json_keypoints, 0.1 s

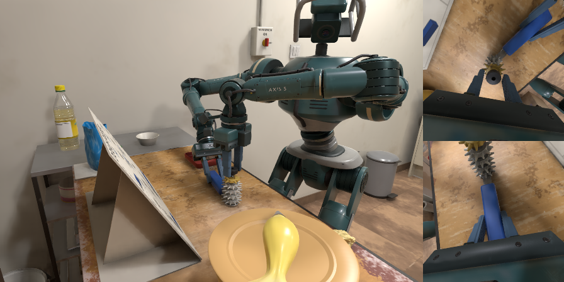R 439 -101 17, 25 59 -77, 92 -39 0, 34. L 491 21 108, 0 0 -100, -99 -16 0, 40. Base. Camera 985 484 414, -64 -70 -32, -74 67 0
{"right": {"points": [408.5, -172.5, 109.2, 414.2, -90.9, 17.4, 463.5, -111.9, 17.4]}, "left": {"points": [490.7, 21.1, 227.6, 461.6, 16.2, 107.5, 520.5, 26.0, 107.7]}, "base": [0.0, 0.0, 0.000]}

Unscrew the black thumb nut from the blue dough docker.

{"right": {"points": [408.7, -172.1, 109.6, 429.7, -97.3, 17.7, 448.2, -105.2, 17.7]}, "left": {"points": [490.6, 21.2, 227.1, 461.4, 16.7, 107.0, 520.4, 25.7, 107.2]}}
